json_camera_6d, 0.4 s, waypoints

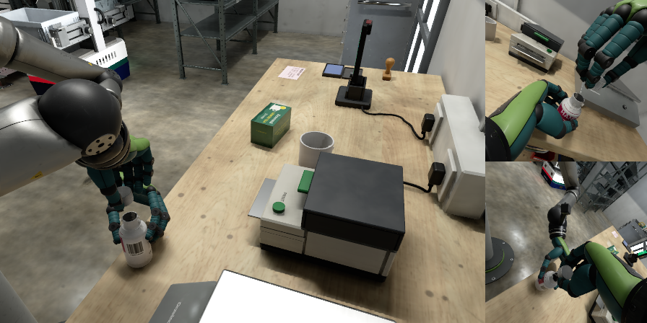R -191 53 519, -1 80 60, -17 -59 79, 21, tips 15 29 124, 20 66 126, 3 64 125, -12 60 121, -27 62 109. L -186 127 578, 11 86 -50, -99 9 -5, 37, tips 18 -21 124, 22 -72 125, 4 -73 126, -12 -71 121, -28 -65 110. Camera 502, -1 -81 -59
{"right": {"position": [-0.191, 0.053, 0.519], "rotation": [-0.985, 0.094, -0.146, -0.173, -0.593, 0.786], "gripper": 0.021, "thumb": [0.015, 0.029, 0.124], "index": [0.020, 0.066, 0.126], "middle": [0.003, 0.064, 0.125], "ring": [-0.012, 0.060, 0.121], "little": [-0.027, 0.062, 0.109]}, "left": {"position": [-0.186, 0.127, 0.578], "rotation": [-0.002, -0.499, -0.867, -0.994, 0.095, -0.053], "gripper": 0.037, "thumb": [0.018, -0.021, 0.124], "index": [0.022, -0.072, 0.125], "middle": [0.004, -0.073, 0.126], "ring": [-0.012, -0.071, 0.121], "little": [-0.028, -0.065, 0.110]}}

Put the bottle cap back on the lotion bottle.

{"right": {"position": [-0.191, 0.061, 0.520], "rotation": [-0.984, 0.076, -0.159, -0.173, -0.605, 0.777], "gripper": 0.005, "thumb": [0.018, 0.057, 0.113], "index": [0.020, 0.043, 0.117], "middle": [0.005, 0.059, 0.123], "ring": [-0.013, 0.060, 0.121], "little": [-0.027, 0.062, 0.109]}, "left": {"position": [-0.188, 0.130, 0.580], "rotation": [-0.025, -0.467, -0.884, -0.993, 0.116, -0.034], "gripper": 0.022, "thumb": [0.021, -0.066, 0.105], "index": [0.020, -0.044, 0.116], "middle": [0.004, -0.059, 0.121], "ring": [-0.012, -0.066, 0.120], "little": [-0.028, -0.066, 0.110]}}
